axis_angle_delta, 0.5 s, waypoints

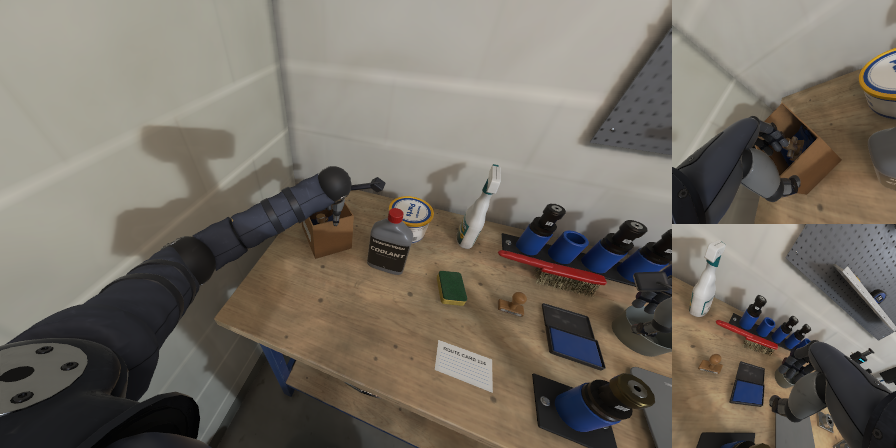R 524 -374 262, 16 -5 -99, 94 -31 17, 35, tips 15 22 124, 21 72 125, 4 72 125, -13 73 122, -27 74 109. L 651 248 181, 6 3 -100, -87 -49 -7, 47, tips 15 -16 124, 21 -77 125, 4 -78 125, -12 -78 121, -28 -80 109. Camera 126 31 693, 66 27 -70, 37 -93 0

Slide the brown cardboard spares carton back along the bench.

right position: 0.0 0.0 0.0; thumb: 0.0 0.0 0.0; index: 0.1 0.0 0.1; middle: 0.0 0.0 0.0; ring: 0.0 -0.1 0.0; little: 0.0 0.0 0.0
left position: 0.2 0.2 -3.4; rotation: 0.01 0.02 -1.00 0.5; gripper: 3.5; thumb: -0.1 -0.7 0.0; index: 0.0 0.7 0.0; middle: 0.0 0.8 0.0; ring: 0.0 0.7 0.0; little: 0.0 0.6 0.0
